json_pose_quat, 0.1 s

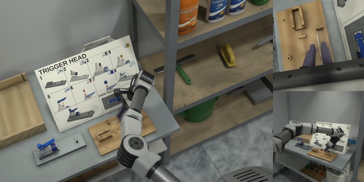R 803 275 36, -18 52 -83, 95 32 0, 16. Base. Camera -91 262 1422, 59 -4 -80, -12 -99 -4
{"arm": {"position": [0.803, 0.275, 0.036], "rotation": [0.234, -0.558, -0.778, -0.167], "gripper": 0.016}, "base": [0.000, 0.000, 0.000]}

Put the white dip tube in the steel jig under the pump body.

{"arm": {"position": [0.802, 0.275, 0.030]}}
